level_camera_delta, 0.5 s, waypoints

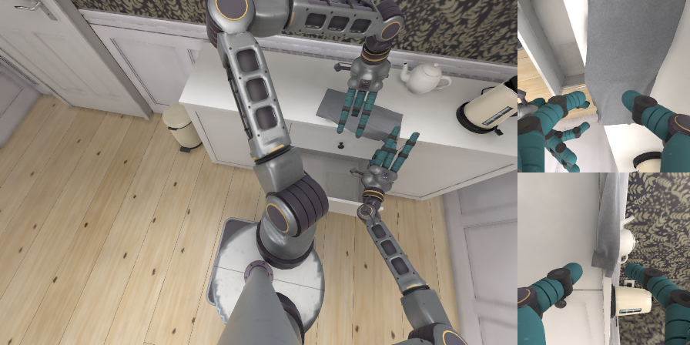R 602 892 477, 40 2 92, 1 -100 1, 70, tips 0 -50 232, 37 164 207, 0 48 234, -37 164 207. L 434 732 618, 22 98 0, 38 -8 92, 60, tips 0 45 232, 37 -163 208, 0 -43 234, -37 -164 206. Camera 1735, 0 93 37, 100 0 0

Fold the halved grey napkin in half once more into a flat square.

R497497513502502499501t500500500i500500500m500500500r500500499 L500500500500500500501t500500500i500499499m500500500r500499500
